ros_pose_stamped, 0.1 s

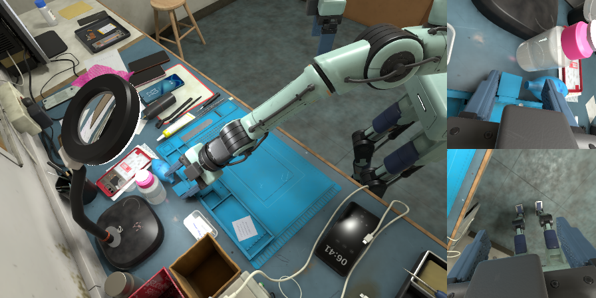R 363 23 226, 0 0 -100, 0 -100 0, 94. L 716 335 39, 73 18 -66, 61 -61 50, 62. Camera 506 630 627, 14 -56 -81, -99 -9 -11
right_pose: {position: {x: 0.3626, y: 0.0234, z: 0.2256}, orientation: {x: -1.000, y: 0.000, z: 0.001, w: 0.000}}
right_gripper: {position: 0.0940}
left_pose: {position: {x: 0.7156, y: 0.3354, z: 0.0394}, orientation: {x: 0.805, y: 0.428, z: 0.398, w: 0.102}}
left_gripper: {position: 0.0619}

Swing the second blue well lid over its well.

right_pose: {position: {x: 0.3626, y: 0.0233, z: 0.2256}, orientation: {x: -1.000, y: 0.000, z: 0.001, w: 0.000}}
left_pose: {position: {x: 0.7162, y: 0.3346, z: 0.0534}, orientation: {x: 0.805, y: 0.427, z: 0.399, w: 0.103}}
left_gripper: {position: 0.0616}
